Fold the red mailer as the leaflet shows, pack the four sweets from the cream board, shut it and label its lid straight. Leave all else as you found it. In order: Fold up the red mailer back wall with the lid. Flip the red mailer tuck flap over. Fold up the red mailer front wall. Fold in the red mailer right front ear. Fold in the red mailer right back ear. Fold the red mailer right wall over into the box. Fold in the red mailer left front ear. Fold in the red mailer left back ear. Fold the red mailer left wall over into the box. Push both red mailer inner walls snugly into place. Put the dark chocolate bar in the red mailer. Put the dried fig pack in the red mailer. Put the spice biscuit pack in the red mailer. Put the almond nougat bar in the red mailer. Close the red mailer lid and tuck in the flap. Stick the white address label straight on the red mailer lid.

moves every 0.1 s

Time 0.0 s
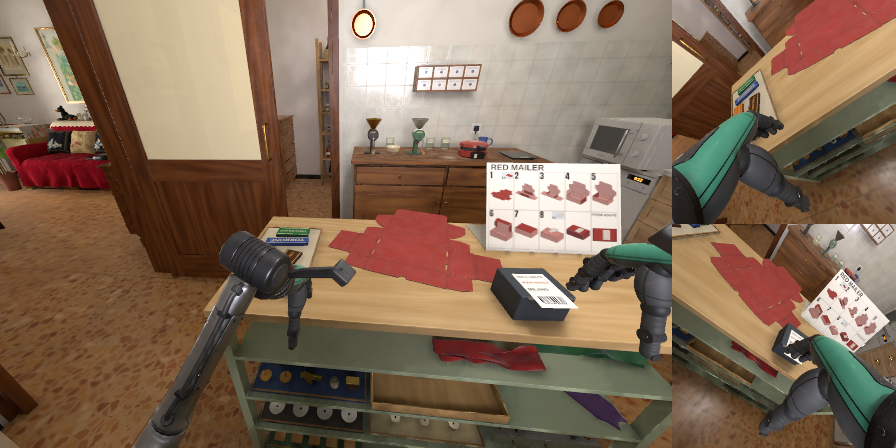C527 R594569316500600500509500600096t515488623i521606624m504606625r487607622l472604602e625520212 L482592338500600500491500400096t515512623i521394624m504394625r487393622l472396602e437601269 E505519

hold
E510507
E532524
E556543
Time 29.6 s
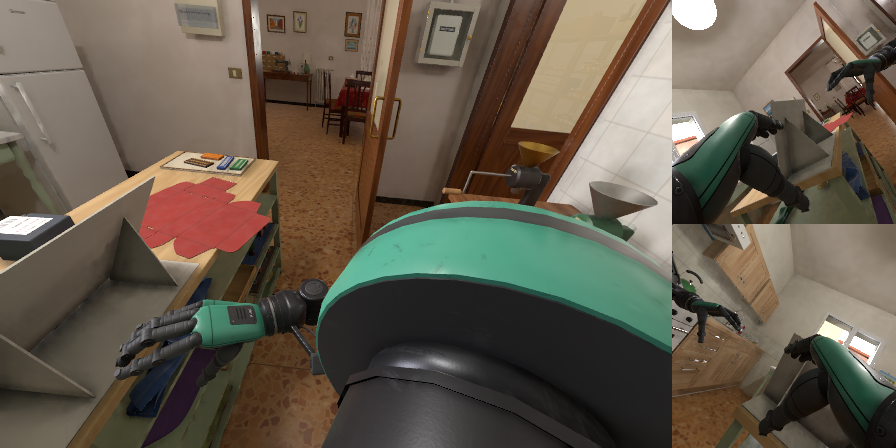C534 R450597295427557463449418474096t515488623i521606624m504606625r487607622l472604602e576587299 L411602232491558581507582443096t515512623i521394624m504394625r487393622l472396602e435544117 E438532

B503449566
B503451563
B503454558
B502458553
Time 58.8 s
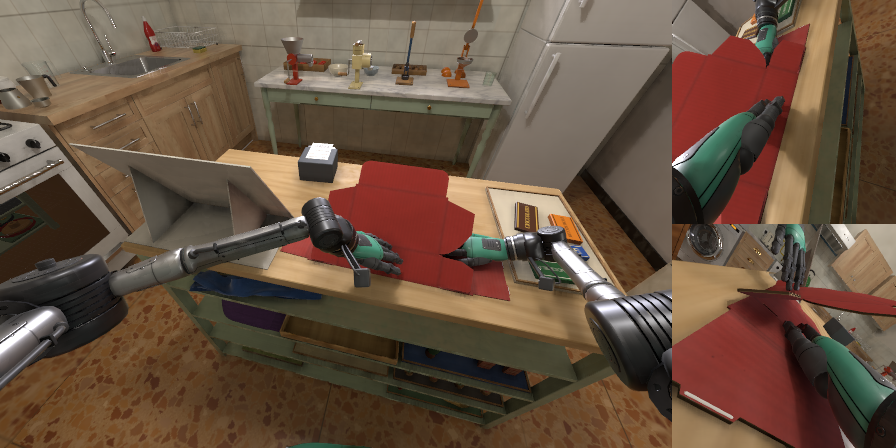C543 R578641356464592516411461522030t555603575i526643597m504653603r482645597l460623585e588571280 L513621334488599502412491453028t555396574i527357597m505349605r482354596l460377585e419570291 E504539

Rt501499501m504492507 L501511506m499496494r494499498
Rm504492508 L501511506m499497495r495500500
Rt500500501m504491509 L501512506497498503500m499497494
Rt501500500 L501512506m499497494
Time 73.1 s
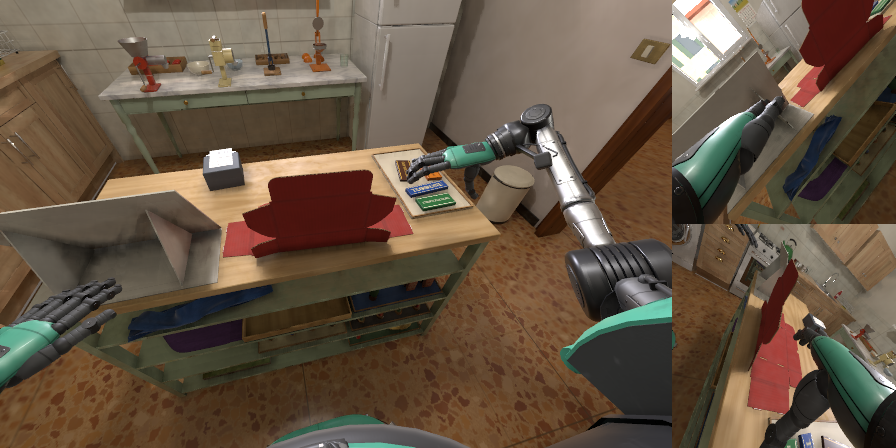C546 R565598373477597500403477508096t515464606i521630607m504630609r488631604l469625583e592571294 L404609284505596528485529405029t555396574i527357597m504347602r483356598l460377585e384523179 E486544

R493489502500497500500t500503503i500496503m500497503r500497503l501497503
R484477504500494500500t500508507i500491507m500491507r500491507l502493508
R475466506501491500500t500512509i500487510m500487510r500488510l502491510
R469460508501488500500t500510508i500488509m500487509r500488509l502492508
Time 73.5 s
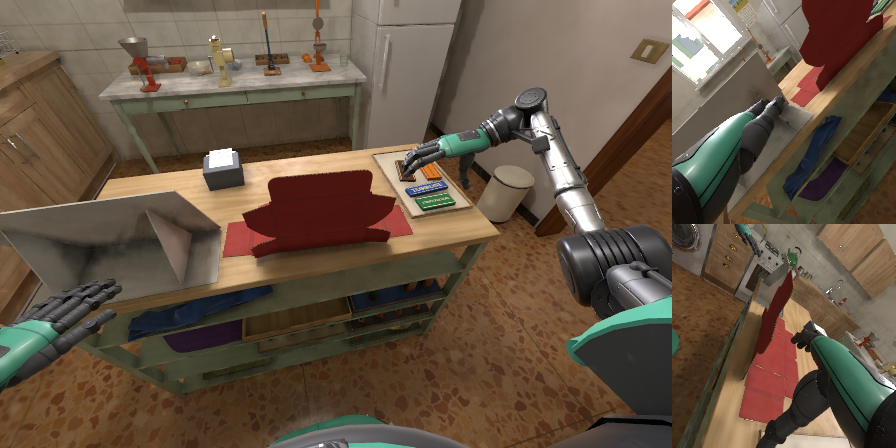C546 R559590375477597499403477500096t515471613i521622614m504622615r488623611l471619590e589567299 L404608284504596528485529405029t555396574i527357597m504347602r483356598l460377585e384523179 E486544

R467455509501487501500t500507505i500489508m500488508r500488508l501490508
R466455508501487501500t500505503i500488508m500488507r500487508l500489508e479467525
R463457504502485500500t500504501i500488506m500488504r500488505l500490507e481465521
R460461499505481499500t500504502i500487504m500488502r500488503l500490507e479468518
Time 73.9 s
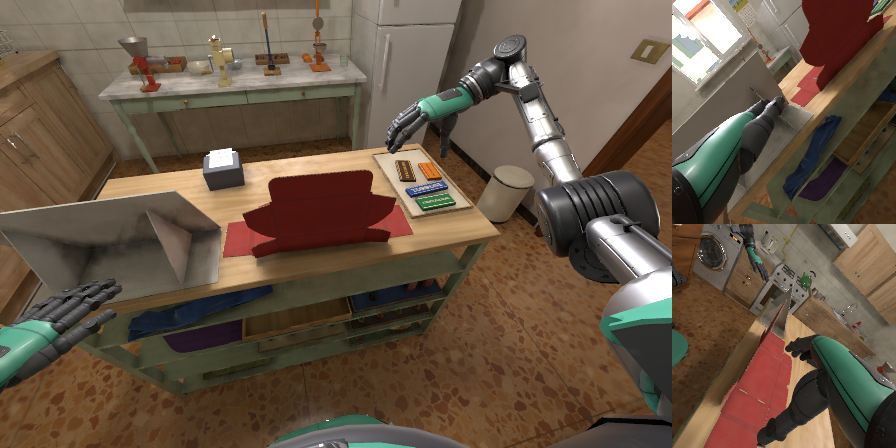C546 R544571378477597496405477480096t515480619i521607624m504606625r488607621l472606601e579554310 L404609284504596528485528405029t555396574i527357597m504347602r483356598l460377585e384523179 E486544

R457471489509476499500t500506504i500490502m500489501r500489501l501492505e483479512
R454481481512472499500t500508504i500491500m500487500r500488500e489487506
R453487476514470499500t500509504i500489500m500488500r500489500l501494503e493490504
R454491475514470499500t500512503i500489500m500488500r500489500l500491504e493489504
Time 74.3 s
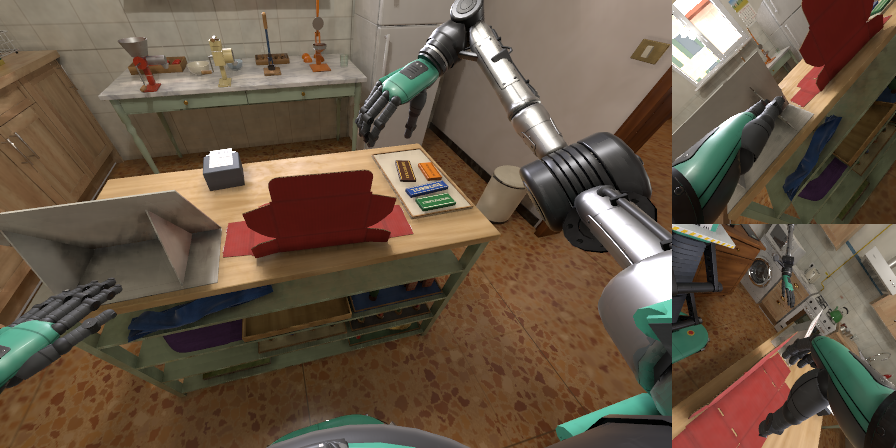C546 R525562371480598504420486441088t515488623i521592625m504590625r488592622l473597606e574547314 L404609284505596528485529405029t555396574i527357597m504347602r483356598l460377585e384523179 E486544

R457494476514470500500t500512501i500488500m500488500r500488500l500490503e494487504
R462496477514469501500t500513500i500488500m500488500r500488500l500489502e495485503
R471500480514469503500t500510500i500488500m500488500r499488500l500488500e498488501
R480504483513470505500t500512500i500495500m500495500r499495500l500489500e500493500
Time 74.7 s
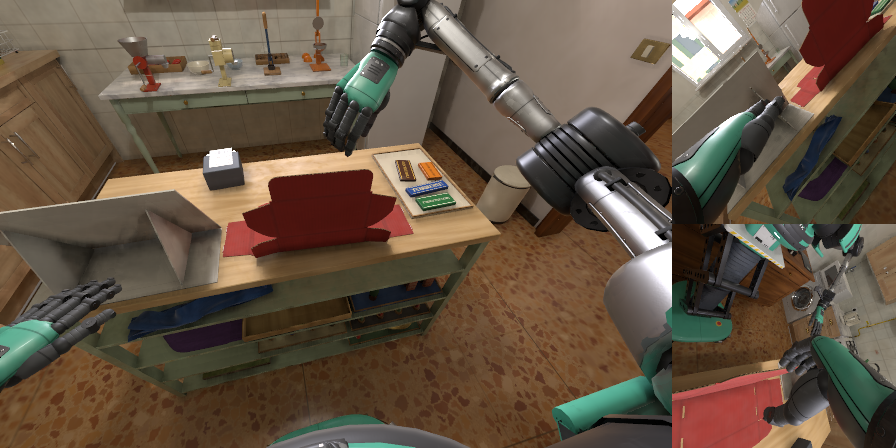C546 R509560362475596515455502411057t515504624i521577626m504575625r488577622l473582609e572540315 L404608284505596528485529405029t555396574i527357597m504347602r483356598l460377585e385523179 E486544

R488508485513470507500t500512500i500495500m500496500r500495500l500496500e504495500
R492510486513469507500t500511500l500496500e505498499
R493510487513469508500t500511500i500497500l500497500e506497499
R492512489512471507500t501509499i500494499m500497499e504499499
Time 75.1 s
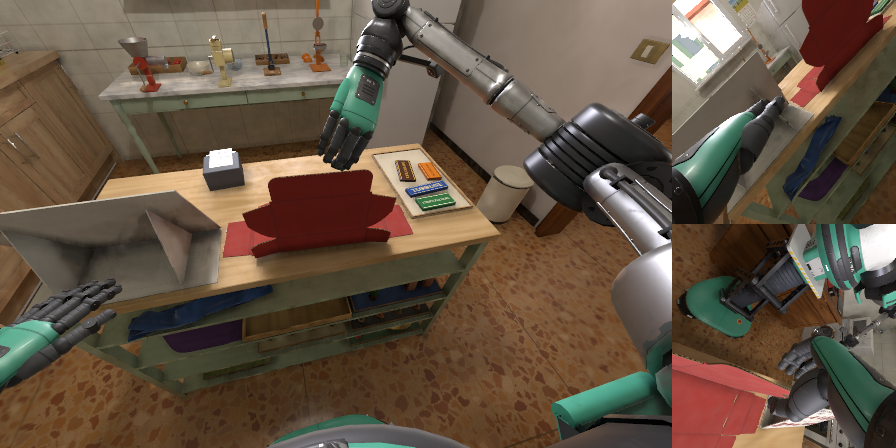C546 R503564356458589518497519402039t515517625i521572625m504571625r488572622l472575609e574539315 L404609284505596528485529405029t555396574i527357597m504347602r483356598l460377585e384523179 E486544

R490515494508480505500t500501500i500499500m499500500e499503500
R489517498504489503500t500502500i500499500
R493511500i500502500
R498504500
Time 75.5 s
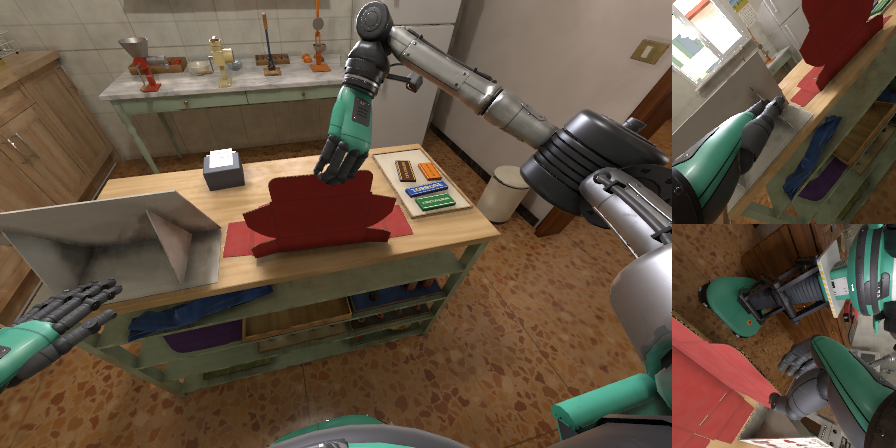C546 R499570354450585516516527405034t515522624i521570625m504571625r488572622l472574609e573541315 L404609284505596528485529405029t555396574i527357597m504347602r483356598l460377585e385523179 E486544

hold
hold
hold
hold
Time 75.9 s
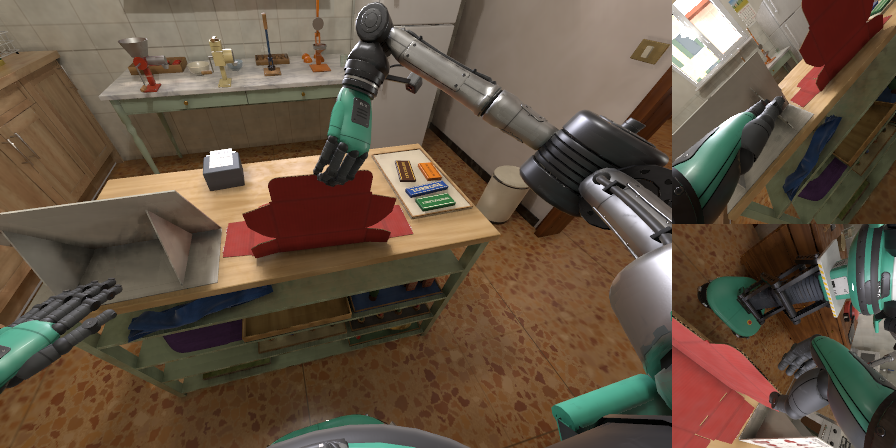C546 R499570354450585516515527405033t515523624i521571625m504571625r488572622l472574609e573541315 L404609284505596528485529405029t555396574i527357597m504347602r483356598l460377585e384523179 E486544

R497506502
R494511503
R492514503
R492513502
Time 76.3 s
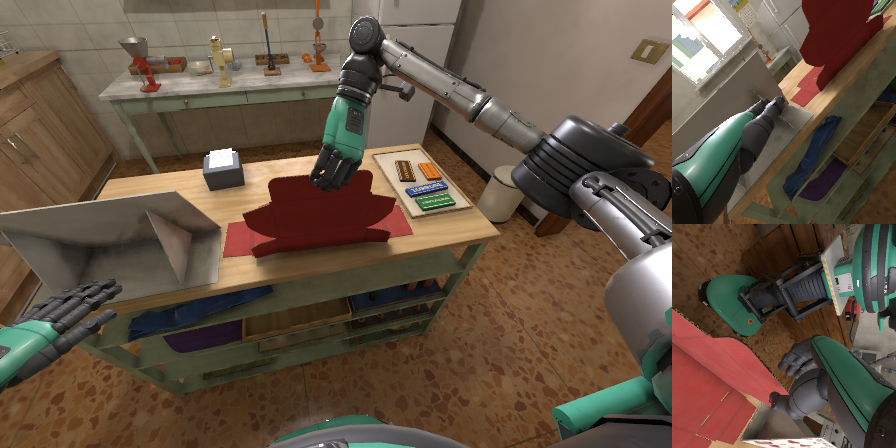C546 R497575356450585516515527405033t515523624i521571625m504571625r488572622l472574609e571542315 L404609284505596528485529405029t555396574i527357597m504347602r483356598l460377585e384523179 E486544

R493513502
R494511502
R496507501
R499502500
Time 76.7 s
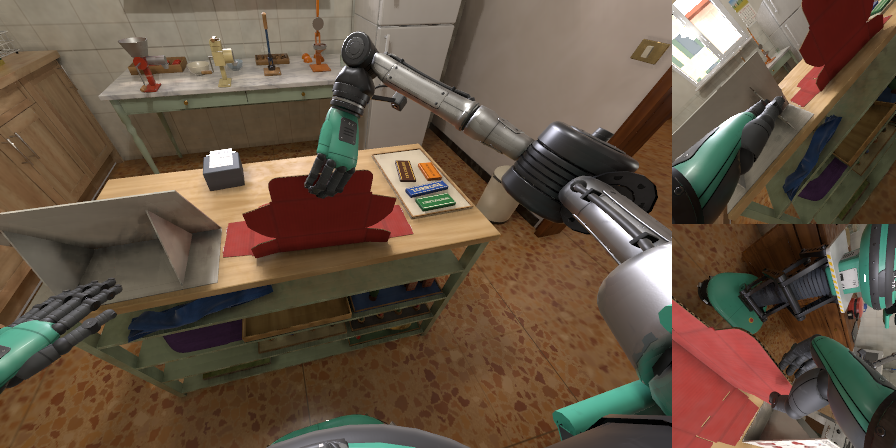C546 R495579356450585516515527405033t515523624i521571625m504571625r488572622l472574609e569544315 L404609284505596528485529405029t555396574i527357597m504347602r483356598l460377585e384523179 E486544

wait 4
R500499500
hold
R501499500
hold
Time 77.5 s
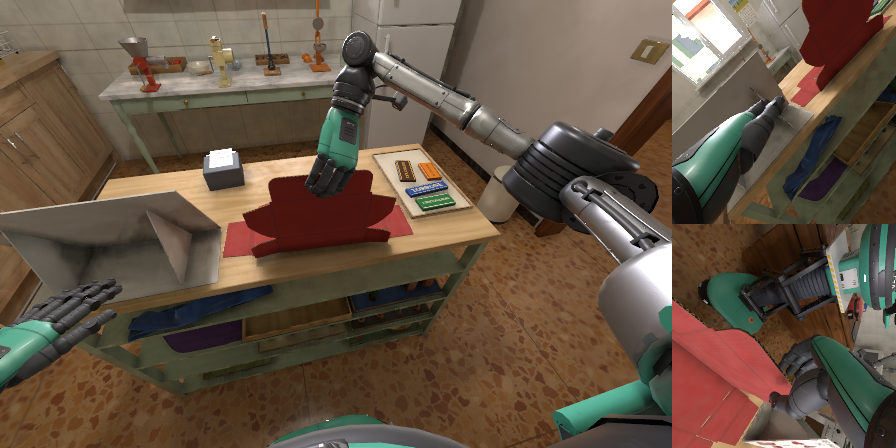C546 R495578356450585516515527405033t515523624i521571625m504571625r488572622l472574609e569544315 L404609284505596528485529405029t555396574i527357597m504347602r483356598l460377585e384523179 E486544

hold
Rt500503500i500498500m500497500r500497500l500497500
Rt500505500i500496500m500495500r500495500l500495500
Rm500495500r500495500l500495500
Rt500504500i500496500m500495500r500495500l500495500
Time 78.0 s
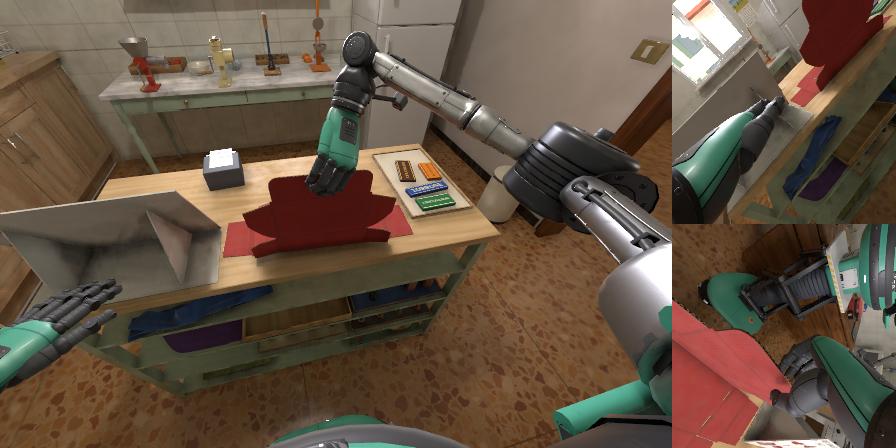C546 R495578356450585516515527405026t515527624i521568625m504567625r488568622l472570609e569544315 L404609284505596528485529405029t555396574i527357597m504347602r483356598l460377585e384523179 E486544

Rt500504500i500496500m500495500r500495500l500495500
Rt500504500i500496500m500495500r500495500l500495500
Rt500504500i500496500m500495500r500494500l500494500
Rt500504500i500496500m500495500r500494500l500494500
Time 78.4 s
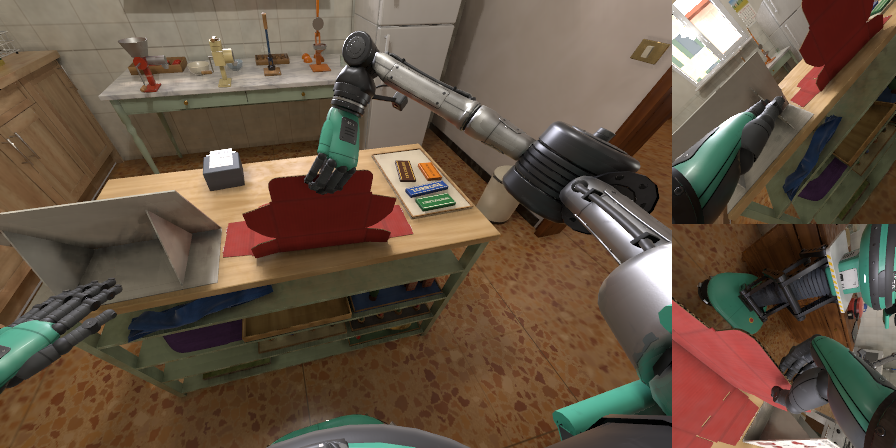C546 R495578356450585516515527405015t515531624i521563625m504561625r488561622l472563609e569544315 L404609284505596528485529405029t555396574i527357597m504347602r483356598l460377585e384523179 E486544

Rt500504500i500496500m500495500r500494500l500494500
Rt500504500i500496500m500494500r500494500l501494500
Rt500504500i500496500m500494500r500494500l501494500
Rt500505500i500496500m500495500r500495500
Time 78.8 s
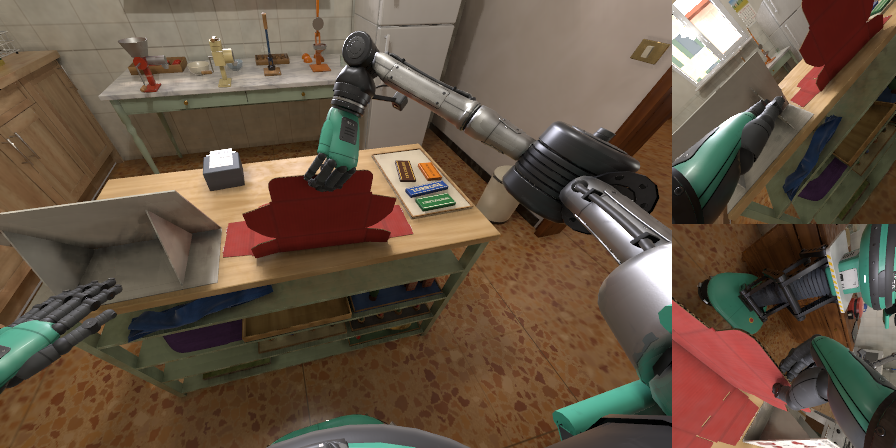C546 R495578356450585516515527405005t515536624i521558625m504554626r488554622l473555610e569544315 L404609284505596528485529405029t555396574i527357597m504347602r483356598l460377585e384523179 E486544

Rt500505500i500495500
Rt499500500i500495500m501499499
Ri500495500
Rt501512496i500496498m501495498r500496499l500496500
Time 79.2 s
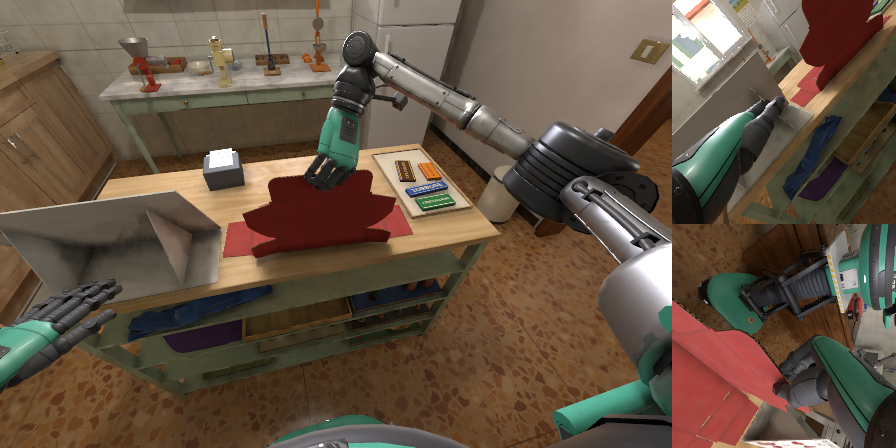C546 R495578356450585516515527405001t515536625i521553626m504552625r488551622l473553609e569544315 L404609284505596528485529405029t555396574i527357597m504347602r483356598l460377585e384523179 E486544

R499498500t502524491i499492496m500493497
R499489500t504531486i499489494m500491496
R500479500i499488494r501495498
R500474499t503527487i499486493
